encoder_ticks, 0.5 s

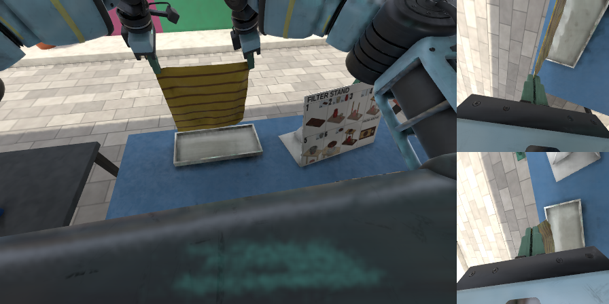R joints 118 15 -95 60 80 -96 -46, 641 -172 341, 25 -27 -93, -97 -1 -26, 2. L joints 120 15 -95 59 -90 87 -46, 644 133 350, 27 5 -96, -96 0 -27, 2. Torso joints 486. Base. Camera 125 -11 597, 56 -9 -83, -16 -99 0
3391,2218,973,2725,2955,957,1527,2,3414,2224,963,2721,1029,3039,1521,2,486,0,0,2048

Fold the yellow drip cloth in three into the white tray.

3366,2257,968,2781,2938,976,1549,0,3389,2226,954,2758,1013,3013,1558,0,486,0,0,2048
